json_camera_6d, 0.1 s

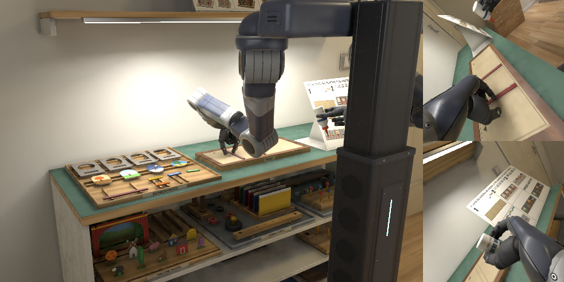R 423 -101 1534, -81 8 58, 55 -24 80, 32, tips 15 20 124, 23 67 125, 7 67 125, -10 43 56, -21 41 51. L 68 37 1521, 3 96 29, -86 17 -48, 10, tips 15 -29 124, 15 -64 125, 7 -44 74, -9 -40 66, -21 -39 60. Base. Camera 1337, -1 -96 -28
{"right": {"position": [0.423, -0.101, 1.534], "rotation": [-0.197, -0.969, -0.151, 0.547, -0.236, 0.803], "gripper": 0.032, "thumb": [0.015, 0.020, 0.124], "index": [0.023, 0.067, 0.125], "middle": [0.007, 0.067, 0.125], "ring": [-0.010, 0.043, 0.056], "little": [-0.021, 0.041, 0.051]}, "left": {"position": [0.068, 0.037, 1.521], "rotation": [0.511, 0.234, -0.827, -0.859, 0.170, -0.483], "gripper": 0.010, "thumb": [0.015, -0.029, 0.124], "index": [0.015, -0.064, 0.125], "middle": [0.007, -0.044, 0.074], "ring": [-0.009, -0.040, 0.066], "little": [-0.021, -0.039, 0.060]}, "base": [0.000, 0.000, 0.000]}

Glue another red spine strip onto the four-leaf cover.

{"right": {"position": [0.423, -0.101, 1.534], "rotation": [-0.197, -0.969, -0.151, 0.547, -0.236, 0.803], "gripper": 0.018, "thumb": [0.016, 0.030, 0.123], "index": [0.023, 0.061, 0.124], "middle": [0.007, 0.063, 0.124], "ring": [-0.010, 0.043, 0.056], "little": [-0.021, 0.041, 0.052]}, "left": {"position": [0.068, 0.038, 1.521], "rotation": [0.511, 0.233, -0.827, -0.859, 0.167, -0.484], "gripper": 0.009, "thumb": [0.015, -0.030, 0.124], "index": [0.015, -0.064, 0.125], "middle": [0.007, -0.044, 0.073], "ring": [-0.010, -0.040, 0.066], "little": [-0.021, -0.039, 0.060]}, "base": [0.000, 0.000, 0.000]}
